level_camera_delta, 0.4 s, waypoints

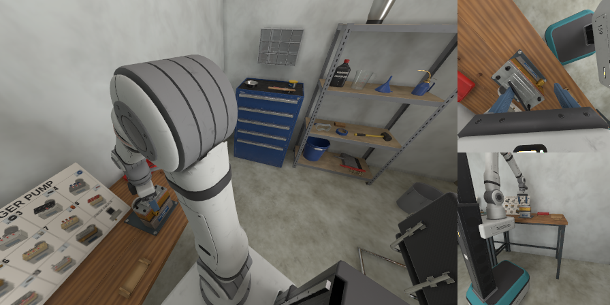R -293 518 335, -3 100 2, 57 3 -82, 83. Base. Head -51 40. Camera 1496, 0 65 76, 100 0 0

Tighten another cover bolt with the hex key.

R512501483497517497496 B500500500
